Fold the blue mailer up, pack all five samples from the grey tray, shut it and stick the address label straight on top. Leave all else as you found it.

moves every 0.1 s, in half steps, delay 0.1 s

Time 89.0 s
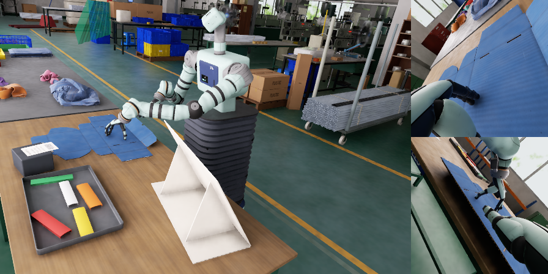C524 R440658653490598485445482419022t547587563i522618585m504627589e469652743 L406663595498600501594502466081t513506603i518411604m503410605e500617589

R528528496503500498500
R509528488503500498500
R491524480 Lm500503501
R484512479502500499500
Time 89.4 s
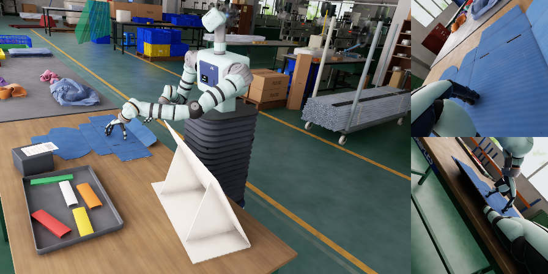C524 R446664652491599487444484419022t547587563i522618585m504627589e474653744 L406663595498600501594502466081t513506603i518411604m503410605e500617589

R482502485
R491498491 Lm500503500
hold
hold
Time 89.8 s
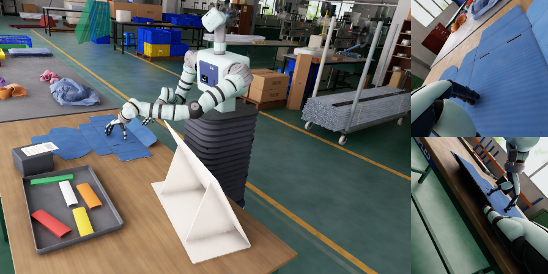C524 R442666648492599488444485418022t547587563i522618585m504627589e471653740 L406663595498600501594502466081t513507603i518411604m504410605e500617589

hold
hold
hold
R499492498
R495488496 Lm499503502
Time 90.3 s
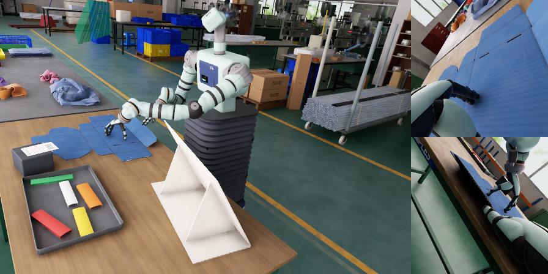C524 R442666648492599487444485418022t547587563i522618585m504627589e471653740 L406664595498600501594502466081t513507603i518411604m504410605e499617589

R492484493m500501498
R491480491m499503496
R488480491m499504495 Lm500504501
R488480491m499505493
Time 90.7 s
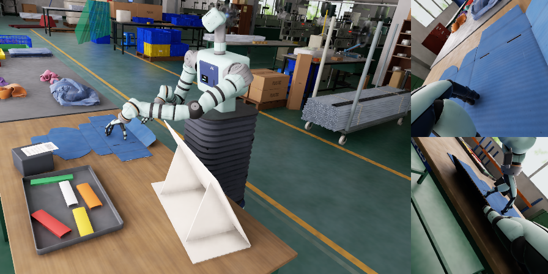C524 R440662647492599488444485418021t547587563i522618585m504625591e470653738 L406663595497600501594503466081t513506603i518411604m503410606e500617589

R487482489m499505493
R484482488m499505492
R482484489m499506491
R481486487m499506490
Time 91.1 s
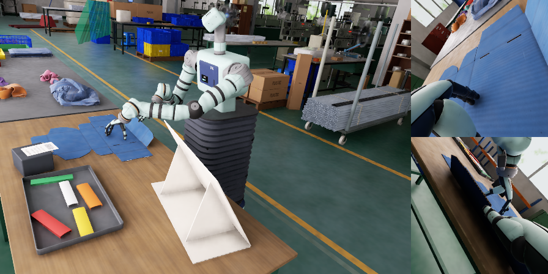C524 R437659645492599488444485418021t547587563i522618585m504625591e467652734 L406663595498600501594503466081t513506603i518411604m503410605e500617589

R481488487
R481488487m498506490e478492489 Lm500503501
R481490486m498508489
R482494485m498509488
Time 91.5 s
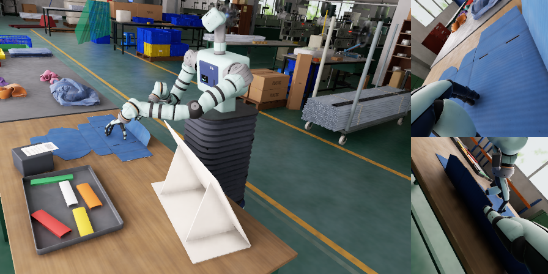C524 R433657642492599488444486418021t547587563i522618585m504624588e463651731 L405663595498600501594502466081t513506603i518411604m503411605e500617589

R483496486m498508491
R483496486m499510488
R487496489m499506494
R491500491 Lm501503501
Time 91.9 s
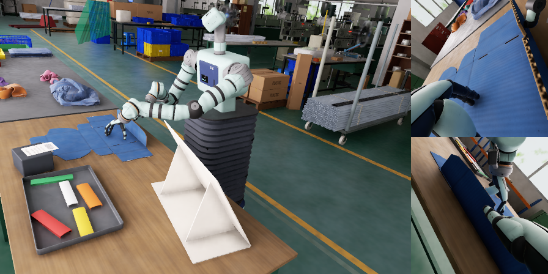C524 R429657639492599488444485418024t547587563i522618584m503629582e460650728 L405663595498600501594502466081t513506603i518411604m503410605e500617589

Rm500503497 Lt501500500
Lm502503500
Rm500503498
hold
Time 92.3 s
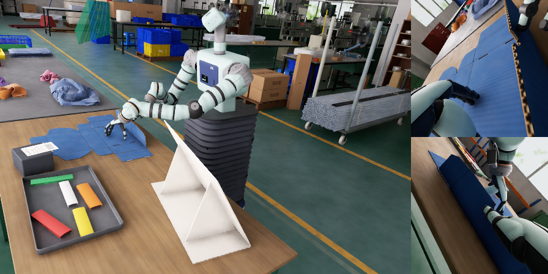C524 R428657639492599487444485418024t547587563i522618584m503630582e459650728 L405663595498600501594502466081t513506603i518411604m503410605e500617589

hold
Rm500501499
Rm500502498
hold
Rm501501499 Lm501502501
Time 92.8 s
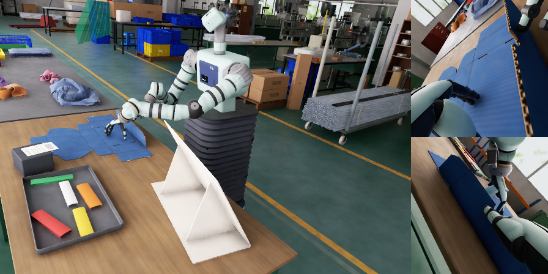C524 R428657639492599487444485418024t547587563i522618584m503630584e459650728 L405663595498600500594502466081t513506603i518411604m503411605e499617589

hold
Lt501501500
Ri500502497
Rm501501499 Lt502501499m501502501
Rm501501498
Rm501500499
Rm501499500
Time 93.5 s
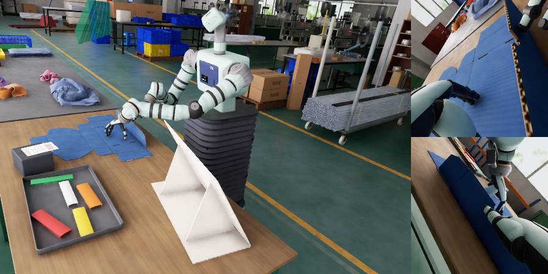C524 R428657639492599487444485419024t547587563i522618584m504630585e459650728 L406664595497600501594503466081t514506602i518411604m504410605e500617589

Rm501498502
R500500500m501501497
hold
Rm499504494
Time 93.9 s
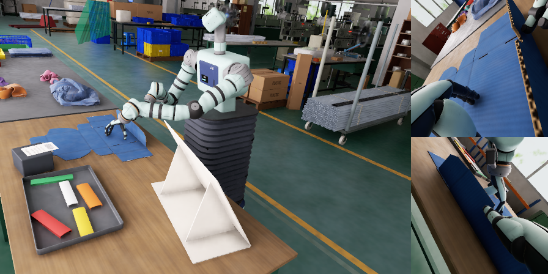C524 R428657639492599487444485418023t547587563i522618584m505627588e459650728 L406664595497600501594503466081t514506602i518411604m504410605e500617589

Rm499504493
Rm498504493 Lm501502502
Rm498504493
Rm498504492
Rm498504492 Lt499503502m500503501
Rm498503492 Lt498504502
Rm498502494
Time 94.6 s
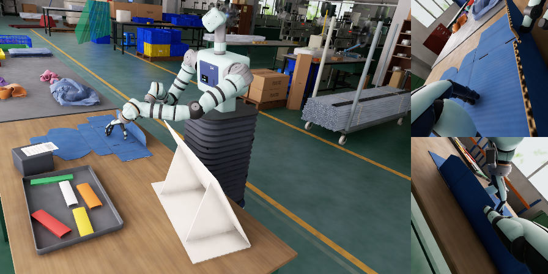C524 R429657639492599487444485418023t547587563i522618584m504628586e459650728 L406663595497600501594503466081t515507603i518411604m504410606e500617589

Rm498503494 Lt498502499m500502500
R499498498m498503496 Lt498502499
R495498496m497504497 Lm500502500
R492500493 L504506500
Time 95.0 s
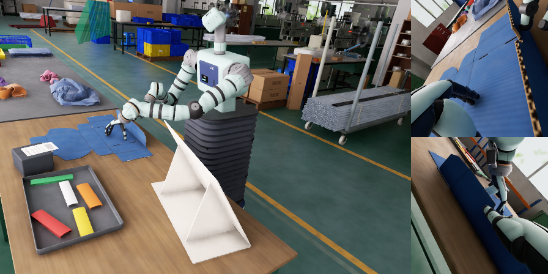C524 R428657639492599487444485418023t547587563i522618584m504627583e459650728 L406664595497600501594503466081t513509603i518411604m503411605e500617589

R488502491m498504498
R487504489m498503498 Lt499500500m501502501
R487506489
R486508492m499502498 Lt500499500
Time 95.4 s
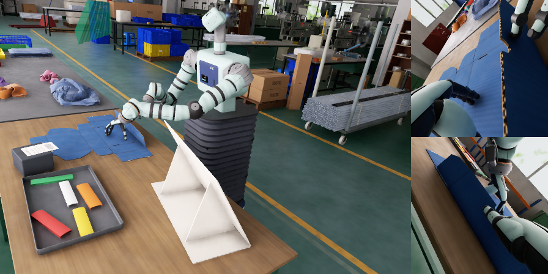C524 R426658637492599487444485418024t547587563i522619584m503629583e458649726 L406664595497600501594503466081t512510603i518411604m503410605e500617589

R486508492 Lt500499500
R489510492 Lt500499500
R493508495m499502499 Lt500498500
R494506497m500501500 Lt500497500
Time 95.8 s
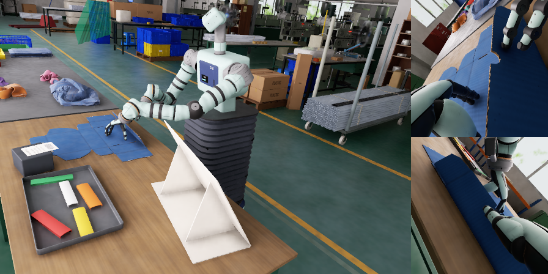C524 R424660635492599487444485418024t547587563i522619584m503630582e457648726 L406664595497600501594503466081t513509603i518411604m503410605e500617589

Rm500501500 Lt500496501
Lm501503501
Rm501500500 Lt501496501
Rm500499502
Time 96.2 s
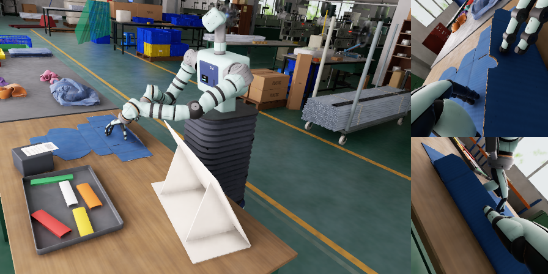C524 R423661635491599487444484418025t547587563i522619584m503631583e456648725 L406664595497600501594503466081t513509603i518411604m503410605e500617589

Ri500500499m501499502
Lm501504501
Rm501500500
Ri500500499m501499501
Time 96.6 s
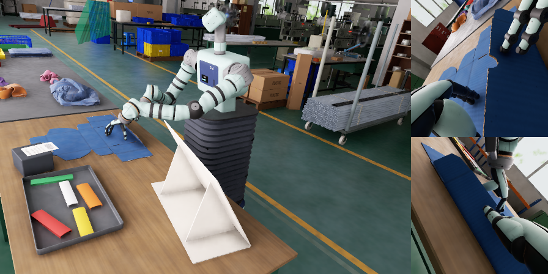C524 R423660635491599487444484419024t547587563i522617586m503630584e456648725 L406664595497600501594503466081t513508603i518411604m504410605e500617589

Ri500503496m501498502
hold
Rm500498502
Rm499500500
Rm499501499 Lm501505501
hold
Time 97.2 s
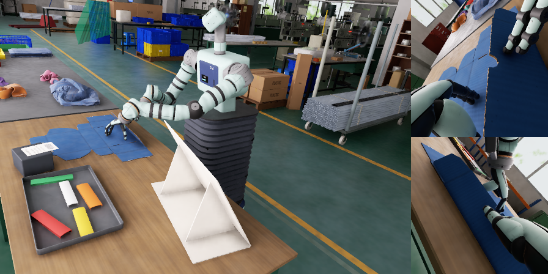C524 R423660634491599487444484418023t547587563i522618585m504628587e456648726 L406664595497600501594503466081t513508603i518411604m504410605e500617589

Rm499501498
hold
Rm499501498
hold
Rm498501497
Rm498501497 Lm501505501
Rm498501497
Rm498501496 Lm501506501
hold
R504498503m498502495
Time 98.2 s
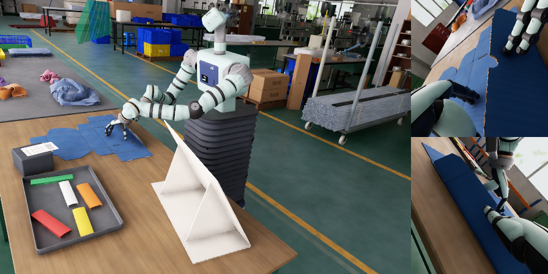C524 R423661635491599487444484418023t547587563i522618585m504629586e456648726 L406664595498600501594503466081t513508603i518411604m504410605e500617589

R508492507m498502495
R514488513m498501498 Lt500497501
R519486514m498500499
R523486517m498500501
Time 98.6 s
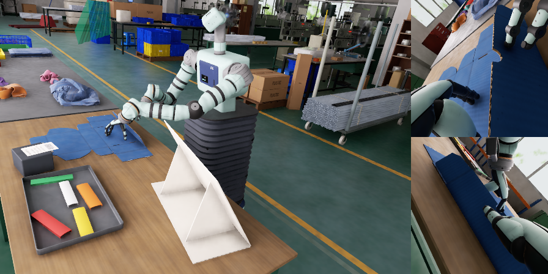C524 R425660636491599487444485418024t547587563i522618585m504630581e457649727 L406664595498600501594503466081t513508603i518411604m504410605e500617589

R526490518m498500501
R526496518m498500501
R526500518m498500501 Lm500506502
R521500513
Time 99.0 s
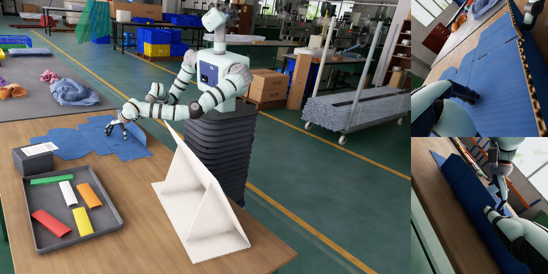C524 R430658640492599487444485418024t547587563i522618585m503630583e461650730 L406664595498600501594503466081t513508603i518411604m504410605e500617589

R517502509m499500502
R509502504m500500501 Lt500497500
Rm501499502
Lm501506501
